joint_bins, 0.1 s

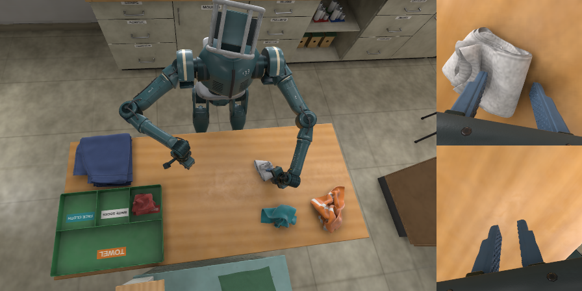R joints 73 55 -72 107 -98 96 -85, 445 -258 162, 0 0 -100, -71 -71 0, 22. L joints 76 27 -100 49 -70 87 -45, 511 220 27, -39 -18 -90, 82 38 -43, 56. Torso joints 416. Base. Camera 828 -223 1323, -37 12 -92, 12 99 8

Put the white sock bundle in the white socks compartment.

128 128 128 128 128 128 128 51 128 129 128 131 128 128 130 41 128 128 128 128
